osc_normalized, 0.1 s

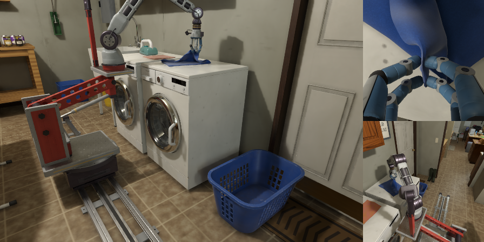R 799 -341 946, -1 1 -100, 92 40 -1, 1, tips 19 -10 143, 18 7 142, -18 8 142, -18 -8 143. Base. Camera -329 -1639 1122, 56 73 -39, 79 -61 0

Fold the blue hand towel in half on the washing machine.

[0.099, 0.089, 0.025, -0.005, 0.002, 0.096, 1.00, 0.000, 0.000, 0.000, 0.000, 0.000, 0.000, 0.000, 0.000, 0.000, 0.000, 0.000, 0.000, 0.000, 0.000, 0.000]
